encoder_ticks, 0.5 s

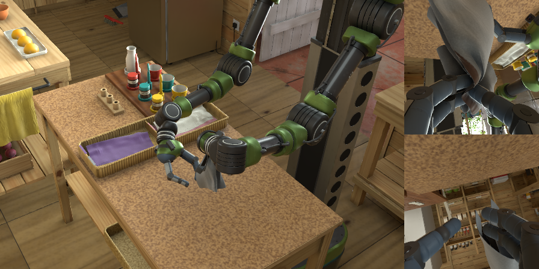R joints -12 24 66 55 -46 -163, 644 99 150, -11 91 -40, -99 -5 16, 26, tips 0 -22 145, 12 21 147, -12 21 147. L joints 10 40 68 75 -113 147, 590 155 288, -54 -48 -69, 41 -87 28, 0, tips 0 5 141, 12 -7 145, -12 -8 144. Torso joints 676. Base. Camera 1273 999 1183, -47 -63 -61, -82 57 3
1907,2318,2804,2678,1522,190,26,0,-22,145,12,21,147,-12,21,147,2159,2500,2827,2900,759,3717,0,0,5,141,12,-7,145,-12,-8,144,676,0,0,2048

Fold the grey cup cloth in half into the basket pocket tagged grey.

1875,2306,2828,2649,1541,230,22,0,-19,144,12,18,146,-12,18,146,2159,2500,2827,2900,759,3717,0,0,-7,135,12,4,139,-12,3,140,676,0,0,2048
